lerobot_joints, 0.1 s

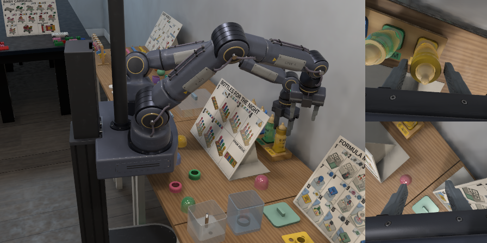R joints 7 38 8 71 -11 64 -62, 595 -222 325, 13 26 -96, 89 -45 0, 62. L joints -17 82 -4 34 -16 70 45, 654 13 131, 0 0 -100, 39 -92 0, 60. Torso joints 595. Base. Camera -95 -1354 954, 20 86 -47, 98 -21 3
{"right_j1.pos": 7.3, "right_j2.pos": 37.6, "right_j3.pos": 8.4, "right_j4.pos": 70.7, "right_j5.pos": -10.7, "right_j6.pos": 64.4, "right_j7.pos": -61.5, "right_grip.pos": 56, "left_j1.pos": -16.9, "left_j2.pos": 82.1, "left_j3.pos": -4.2, "left_j4.pos": 34.1, "left_j5.pos": -15.9, "left_j6.pos": 70.3, "left_j7.pos": 45.4, "left_grip.pos": 55, "t1.pos": 594.5, "forward.pos": 0.0, "left.pos": 0.0, "turn_left.pos": 0.0}

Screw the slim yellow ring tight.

{"right_j1.pos": 7.3, "right_j2.pos": 37.6, "right_j3.pos": 8.4, "right_j4.pos": 70.7, "right_j5.pos": -10.7, "right_j6.pos": 64.4, "right_j7.pos": -61.5, "right_grip.pos": 56, "left_j1.pos": -17.9, "left_j2.pos": 82.0, "left_j3.pos": -8.2, "left_j4.pos": 34.3, "left_j5.pos": -11.6, "left_j6.pos": 70.0, "left_j7.pos": 72.0, "left_grip.pos": 55, "t1.pos": 594.5, "forward.pos": 0.0, "left.pos": 0.0, "turn_left.pos": 0.0}
